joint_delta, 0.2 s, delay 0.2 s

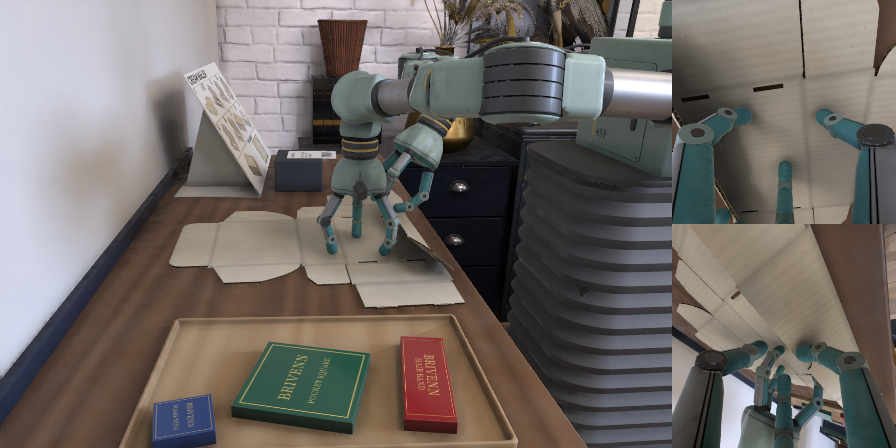R joints 89 28 -91 125 -156 99 129, 499 -36 63, 53 19 -83, -47 88 -10, 40, tips 0 -30 147, 19 13 143, -26 15 147. L joints 96 14 -104 76 -109 95 55, 564 52 18, 0 0 -100, 92 40 0, 83, tips 0 49 147, 43 -24 147, -44 -23 147. Torso joints 306. Base. Camera 681 941 370, -8 -94 -34, -100 9 1

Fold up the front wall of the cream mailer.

R493499475499453484524502t500499499i504500504m500499500 L489502500505491492508512t500500500i512492500m499497500 T499
